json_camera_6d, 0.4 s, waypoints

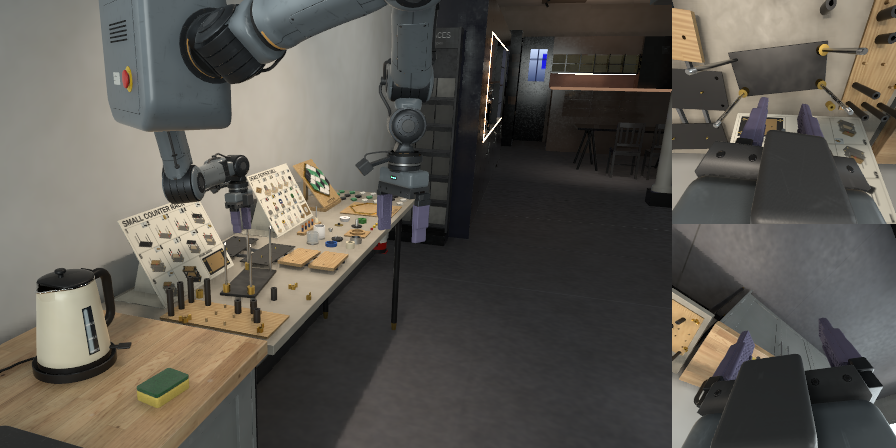R 130 11 1084, -2 96 26, 56 23 -79, 94. L -315 11 1816, 6 97 22, -45 22 -87, 44. Base. Camera 690, 2 -96 -26
{"right": {"position": [0.130, 0.011, 1.084], "rotation": [0.826, -0.136, 0.547, 0.563, 0.227, -0.794], "gripper": 0.094}, "left": {"position": [-0.315, 0.011, 1.816], "rotation": [0.891, 0.046, -0.452, -0.450, 0.221, -0.865], "gripper": 0.044}, "base": [0.000, 0.000, 0.000]}

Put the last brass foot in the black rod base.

{"right": {"position": [0.130, 0.011, 1.084], "rotation": [0.826, -0.136, 0.547, 0.563, 0.227, -0.794], "gripper": 0.094}, "left": {"position": [-0.337, 0.021, 1.820], "rotation": [0.613, 0.062, -0.788, -0.787, 0.146, -0.600], "gripper": 0.044}, "base": [0.000, 0.000, 0.000]}
